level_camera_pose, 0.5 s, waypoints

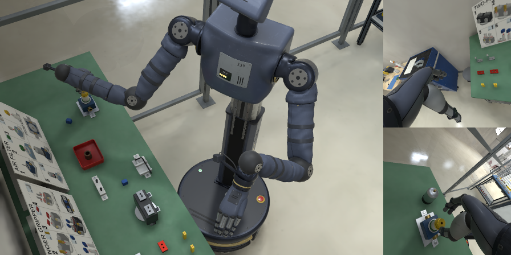R -454 1524 1358, 0 100 -1, 40 1 92, 39, tips 13 19 124, 25 73 125, 7 74 126, -10 41 58, -22 41 53. L 141 1354 652, 0 100 0, 48 0 88, 96, tips 15 12 123, 21 -106 124, 4 -106 125, -13 -107 122, -28 -104 102. Base. Camera 1658, 2 80 60, 100 -2 0
R386881590500600499540501592039t500500500i500500500m500500500r500500500l500500500 L535839413500600500548500588096t500500500i500500500m500500500r500500500l500500500 B500500500

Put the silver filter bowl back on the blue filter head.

R383879607500600499441501581066t501487500i499514500m500513499r500499506l500499505 L535838413500600500548500588096
